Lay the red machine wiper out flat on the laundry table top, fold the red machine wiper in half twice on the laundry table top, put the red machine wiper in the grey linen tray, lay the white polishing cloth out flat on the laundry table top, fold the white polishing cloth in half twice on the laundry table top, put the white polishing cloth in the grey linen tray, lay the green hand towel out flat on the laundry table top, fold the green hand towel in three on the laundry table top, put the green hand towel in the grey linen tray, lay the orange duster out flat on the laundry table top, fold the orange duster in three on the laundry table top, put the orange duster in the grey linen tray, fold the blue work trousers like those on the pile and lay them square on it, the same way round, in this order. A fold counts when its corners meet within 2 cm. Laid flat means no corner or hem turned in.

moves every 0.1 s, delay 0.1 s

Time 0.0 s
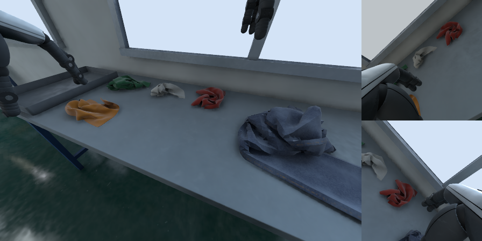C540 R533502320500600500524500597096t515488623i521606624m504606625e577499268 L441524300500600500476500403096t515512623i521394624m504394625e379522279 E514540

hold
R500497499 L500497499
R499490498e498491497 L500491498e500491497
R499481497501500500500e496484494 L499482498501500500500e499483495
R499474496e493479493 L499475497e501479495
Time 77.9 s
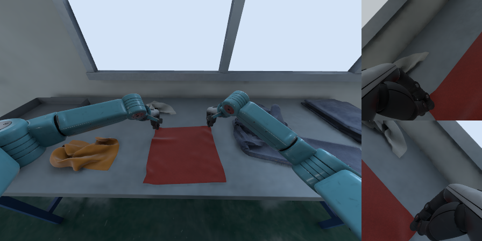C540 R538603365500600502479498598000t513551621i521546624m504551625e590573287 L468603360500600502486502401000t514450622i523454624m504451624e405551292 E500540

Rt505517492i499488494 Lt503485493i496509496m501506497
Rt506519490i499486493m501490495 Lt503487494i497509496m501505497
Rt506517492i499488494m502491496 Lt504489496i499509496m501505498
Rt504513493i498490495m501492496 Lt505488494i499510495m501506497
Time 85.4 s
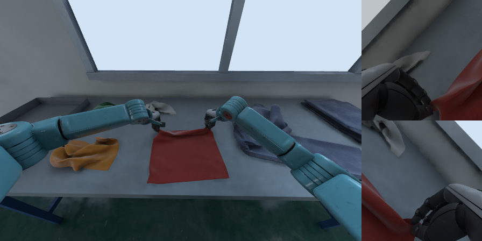C540 R537606365499600506483494598000t516544622i524555624m504553623e590576285 L469606360501600506491506401000t517458623i521445624m505447624e406553292 E500540

Ri496484493 Lm500506497
Rt503520490 Lt502475488
hold
hold
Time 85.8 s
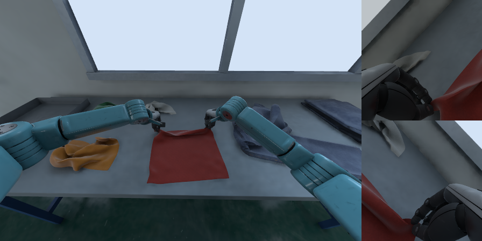C540 R537606365499600506483494598000t516544622i524555625m504553623e590576285 L469606360501600506491506401000t518458623i524445625m505447624e406553291 E500540

hold
R500490494i496483493e506494500 L500490494
R501480488500498500500 L499481488500499500500
R503475485500497500500t503521490m501495498 L498476485499498500500
R503477485499497500500m501494498 L499477485
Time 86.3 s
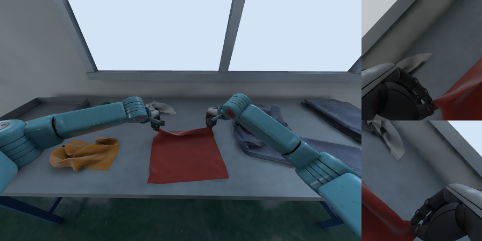C540 R537600361499600506480494598000t516544622i524555625m504553623e593573285 L469600356501600506492506400000t518458623i524445625m505447624e403551291 E500540

R503481484 L499481484500499500500
R502486483501500500500i496483492 L500485482501500500500
R502488482t503522489 L500487482501500500500e492492496
R502489482501500500500 L501488483501500500500e493491497
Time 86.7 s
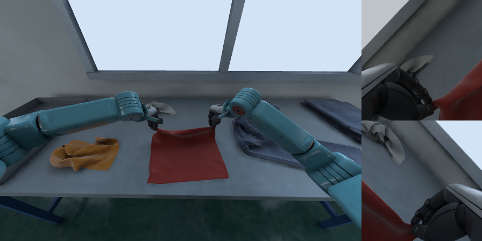C540 R538593354499600507479493598000t515544622i523555625m505552623e597572283 L469592349501600507493507401000t518458623i524445625m505447624e400548289 E500540

R503489482501500500500 L500489483501500500500
R502490482501500500500i497482492 L500490482501500500500
R502493481502500500500 L501493481502500500500
R502498480502500501500 L501498481502500500500
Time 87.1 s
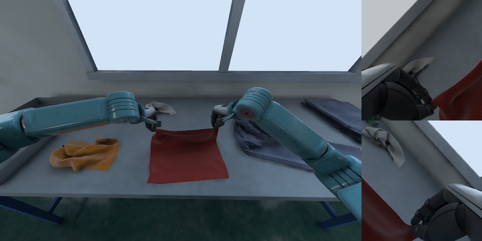C540 R539589347499600509479491597000t516544622i524554625m505552624e600572281 L469588343501600509493509401000t518458623i524445625m505447624e398546288 E500540

R502500480502500501500m500494497 L502500481502500500500
R501501481 L502500480502500500500
R501501481502500500500 L502500480502500500500
R501500482 L501500481502500500500
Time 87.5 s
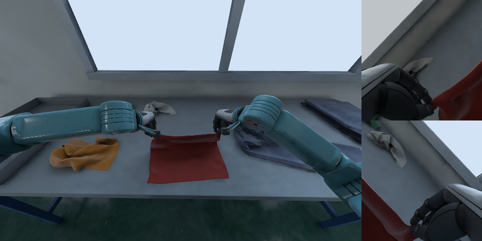C540 R540589338498599513479487597000t516544622i525554625m504552624e605574276 L470588333501599513493513401000t518458623i524445625m505447624e395547286 E500540

R501500488501500500500 L501500488
hold
hold
hold
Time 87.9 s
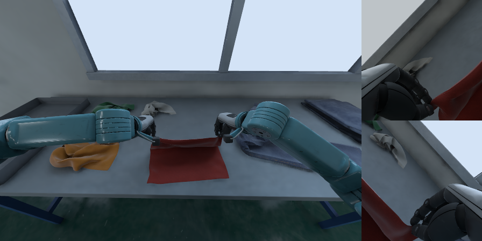C540 R540589335498599514480486597000t516544622i525554625m504552624e607574275 L470588330501599514493514401000t518458623i524445625m505447624e395547286 E500540

hold
hold
hold
hold
R500504492501499500500 L500504491
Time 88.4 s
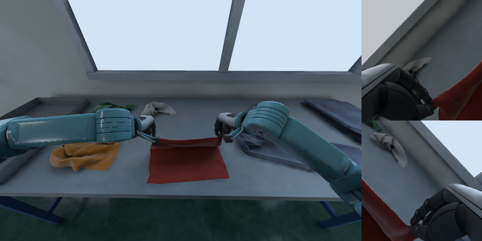C540 R540589335498599514479486597000t516544622i525554625m504552624e606574275 L470588330501599514493514401000t518458623i524445625m505447624e395547286 E500540

R501508484 L501508483501501500500e497503497
R502510479501498501500 L501510479502502500500e496504496
R502509480501498501500 L501510480502502500500e497505497
R502509480502498500500 L501511480
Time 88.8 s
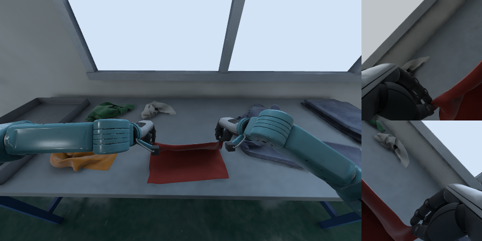C540 R541592329496599515478485596000t516544622i525554625m504552624e610576269 L470591324501599516491516402000t518458623i524445625m505447624e394549285 E500540

R502509481 L501511481501501500500
R501512482501499501500 L500512483502501500500
R501514485501500501500 L500513485
R501514486501500500500 L501514486501500500500
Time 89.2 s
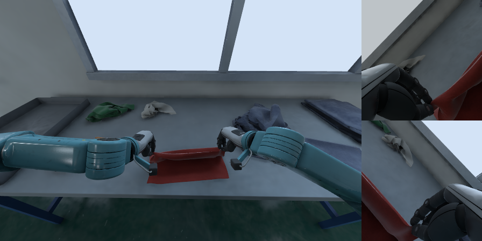C540 R541596322496598517476482595000t516544622i525554625m504552624e613577264 L471595317502598518490518402000t518458623i524445625m505447624e393552284 E500540

R501513486501500500500 L502514487501500500500
R501513486501500500500e507501486 L502515486501500500500
R501514487502500500500e507501486 L501515488502500500500
R500514489 L501510492
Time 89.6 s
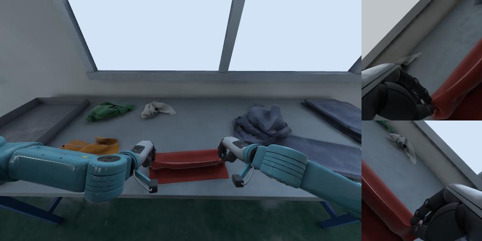C540 R541602316496598519476481595000t516544622i525554625m504552624e616579259 L471601311502598520490520402000t518458623i524445625m505447624e394557283 E500540

R500512492
R500507496
hold
hold
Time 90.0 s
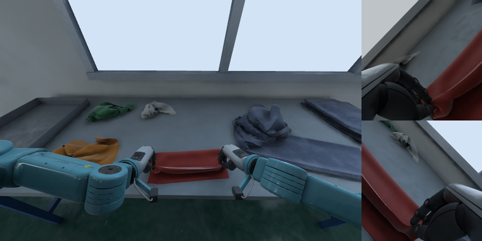C540 R542606313495598520476479595000t516544622i525554625m504552624e617580255 L471604309502598521490521403000t518458623i524445625m505447624e395559283 E500540

hold
R500492508498499500500 L500494507498501500500
R500484516496497499500 L499489514496502500500
R499481521495496499500 L498486518495503501500
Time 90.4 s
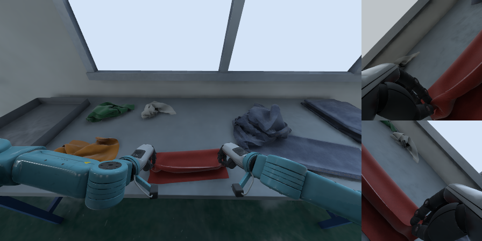C540 R542603316496598517474482595000t516544622i525554625m504552624e616579258 L471602312502598518488518402000t518458623i524445625m505447624e394557283 E500540

R498481521495497499500 L498486517495503501500
R498481521496497499500 L499486517495503500500e496483501
R499482520496497499500 L499486517495503500500e496483500
R499486519497497500500 L498487518496503500500e497487500
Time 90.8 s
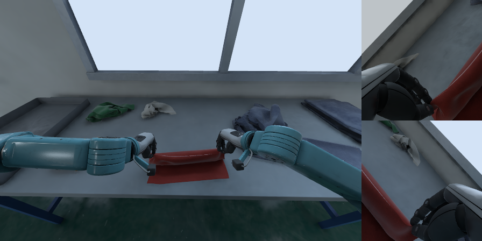C540 R541596323496599511470488595000t516544622i525554625m504552624e614576265 L471597318502599511484512402000t518458623i524445625m505447624e392551283 E500540

R498490518498497500500 L498490518498503500500e498491500
R499493518498497499500 L498492518498503500500
R499491519498497499500 L498491519498503501500
R499492518498497499500 L498492518498503501500
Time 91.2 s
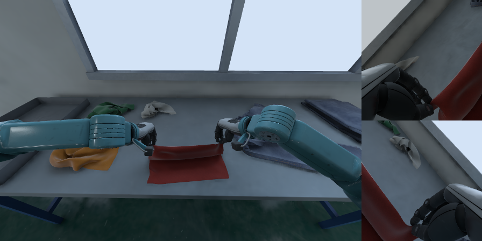C540 R540592330497600507466492594000t516544622i525554625m504552624e611573271 L470592326502600507480507402000t518458623i524445625m505447624e392547283 E500540

R499495516498496499500 L499494515498504500500
R500503506498496499500 L499503506498504500500
R501511495498496500500 L500512496498504500500
R502514490498497501500 L500515490498503499500
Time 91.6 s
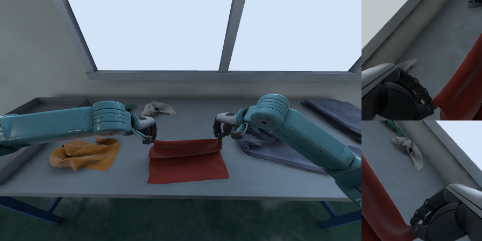C540 R540592334498600503460496591000t516544622i525554625m504552624e609572274 L470593329502600503474504404000t517457623i524445625m505451622e392546283 E500540

R502512490497498503500 L500512490498502497500
R501511490497499504500 L500511490498502496500
R501511489497499504500 L500511490497501496500
R501511489497499504500 L501511489497501496500
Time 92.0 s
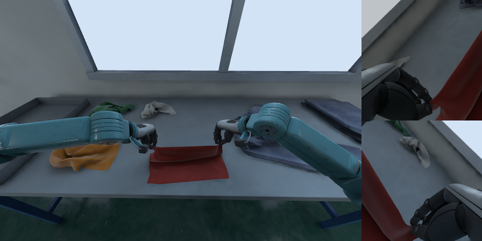C540 R540597330494600500458498591000t516544622i525554625m504552624e611573271 L470597326506600501471502404000t515456623i524445625m505451621e389549281 E500540

R502511490497498504500 L501510489497501496500
R502510490497498504500 L500510490498501495500
R501510490497499503500 L500511490498501496500
R500510490498500502500 L500510490498501497500
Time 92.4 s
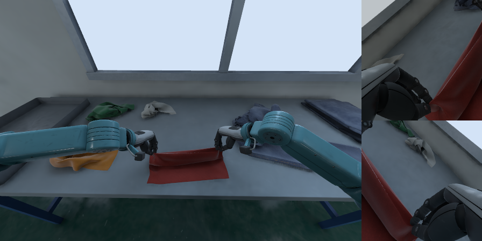C540 R541601326488599495456499590000t516544622i525554625m504552624e614575266 L470601321512599497470501405000t514454622i524445625m505451622e387552278 E500540

R501510491499500501500 L500510491
R501509491 L500509491m500503499e498502497
R500509491 L500509490
R500509490 L500509490
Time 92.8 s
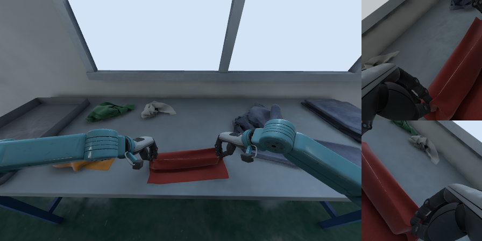C540 R541605322487599494456500590000t516544622i525554625m504552624e616576262 L471606317514599495469500405000t514454622i524445625m505450622e385554276 E500540

R501510491 L500510491
R501506494 L500507495t504480490
L500503498
hold
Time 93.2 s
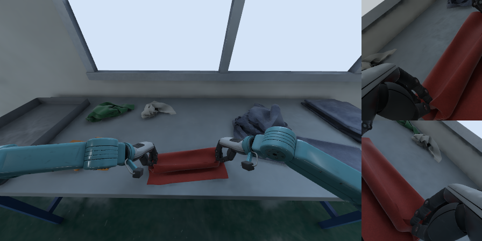C540 R541608319487599494456500590000t516544622i525554625m504552624e617577259 L471609314514599495470500405000t514453622i524445625m504450622e385556275 E500540

hold
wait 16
R500499501 L500499501
R499493507500501499500 L499493507501499502500
R498487514501502498500 L499486514501498503500
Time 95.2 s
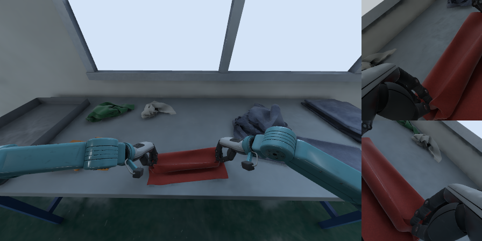C540 R541608319487599494456500590000t516544622i525554625m504552624e617577260 L471609314514599495469500405000t514453622i524445625m504450622e385556275 E500540

R498483517501503497500 L499482517501497503500
R499483517501503496500e491493519 L498482518501497503500
R499483517502503497500 L498482517501497503500
R499483517502503497500 L499483517501497503500
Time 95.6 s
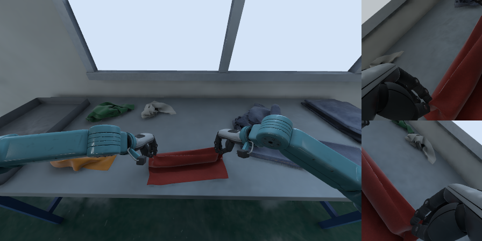C540 R541602325491599495459500591000t516544622i525554625m504552624e613575266 L470602321510599497473500404000t514453622i524445625m504450622e387552279 E500540

R499486520501504497500 L500487519501496503500
R498491522501504497500 L499492522500496502500e510491510
R498494523501503498500 L499493524500496502500
R498493523501503498500 L499493524501497503500
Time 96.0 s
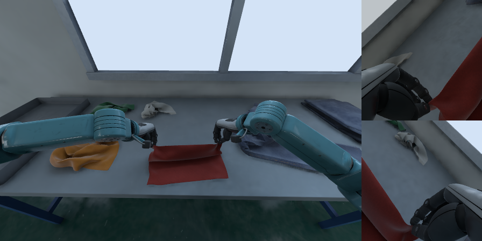C540 R540596335495600498465500594000t516544622i525554625m504552624e607573275 L469596330506600498479499402000t514453622i524445625m504450622e392547284 E500540

R498493523501504498500 L499493523501497503500
R498493524501504498500 L499493523501497502500
R498494525501503497500 L499493523501496502500
R498494523501503497500 L499493522501496502500
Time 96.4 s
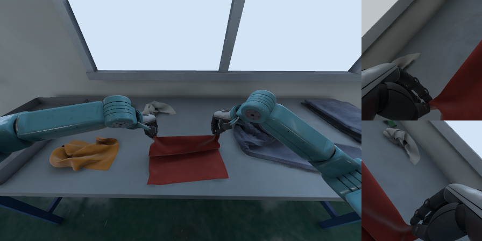C540 R539593345498600499470501595000t516544622i525554625m504552624e601571282 L469593340502600499484500401000t514453622i524445625m504450622e397546287 E500540

R499496514 L499496514
R500499505501501500500
hold
R500500500
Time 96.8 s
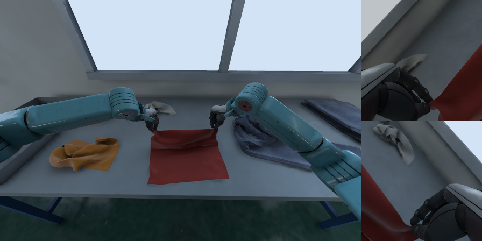C540 R539592350500600499472501596000t516544622i525554625m504552624e598570284 L469592345501600500486500401000t514453622i524445625m504450622e398545288 E500540

hold
hold
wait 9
R500500498 L500500499
R501500492500499500500 L500500492500501500500
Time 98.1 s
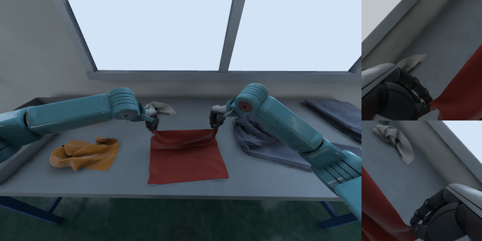C540 R539592350499600500472500596000t516544622i525554625m504552624e599570283 L469592345501600500486500401000t514452621i524445625m504450622e398545288 E500540

R502500485500498500500 L501500484500502500500
R502500481500498500500 L501500481500502500500
R501500481500498500500 L501500482500502500500
R502500480500497500500 L501500482500503501500e494496496
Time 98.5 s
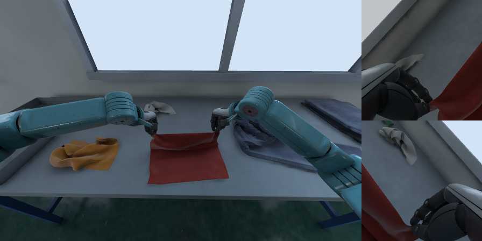C540 R539592343499600500469500595000t516544622i525554625m504552624e602571280 L469592338501600500483500401000t514452621i524445625m504450622e396546287 E500540

R502500480500497500500 L500500481499503500500
R502503483499498501500 L501503482499502499500
R501507487498498502500 L501507485499502498500
R501510488498498503500 L500510487499502497500
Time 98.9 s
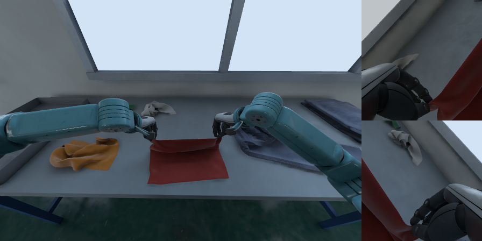C540 R540592336498600500466500594000t516544622i525554625m504552624e605572277 L469593331501600500481500402000t514452621i524445625m504450622e394545285 E500540

R501510487499497503500 L500510488499503497500
R502509487499497503500 L500509488499503497500
R502508488499498503500 L501509488499502497500
R501509490499498503500e509500489 L501509489499502497500
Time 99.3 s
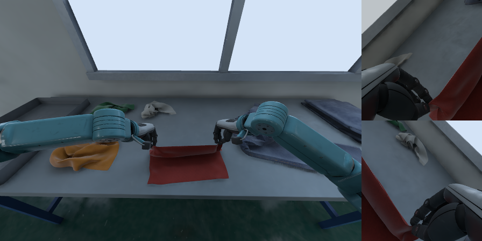C540 R540596331494600498463500593000t516544622i525554625m504552624e609574272 L470597326506600498477500403000t514452621i524445625m504450622e391548282 E500540

R500509491499498503500 L500509491499502497500
R501509492498498503500 L500509492499502497500
R501509492498498503500 L500509492499501496500
R501509492499499503500 L500509492499501496500
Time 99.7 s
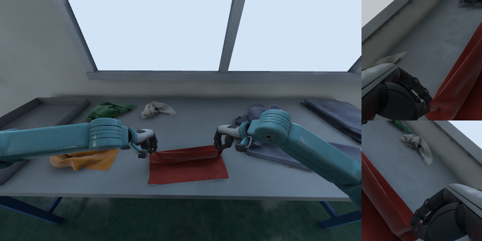C540 R540601326489599495460500592000t516544622i525554625m504552624e613575267 L470601321511599497474500403000t514452622i524445625m504450622e387552279 E500540

R501509491499499503500 L500508492499502497500
R502508491499498502500 L500508492
R502508492 L500507492500502500500
R501508493500498500500 L500508492
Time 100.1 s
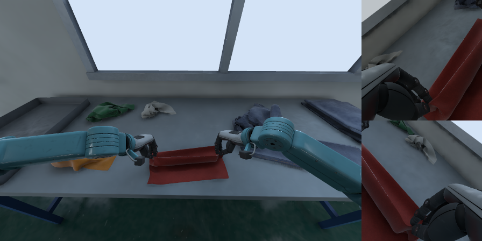C540 R541604323487599494458500591000t516544622i525554625m504552624e615576263 L470604318513599496472500404000t514452622i524445625m504450622e386554277 E500540

R501509493 L500508492500502500500
R501508493500498500500 L501509493
R501508493 L501508493500501500500
R500505495 L500505496
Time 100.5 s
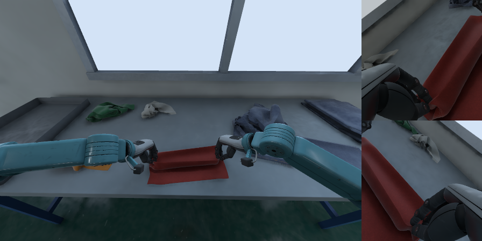C540 R541608320487599494456500590000t516544622i525554625m504552624e617576260 L471608315513599496470500405000t514452621i524445625m504450622e385556276 E500540

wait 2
L500500500
hold
Rt503520491i495485493m500495497 Lt504484492i496514494m500503499
R500501499t501508497i496493497m500500499 L500501499t503495498i496507498m500498501
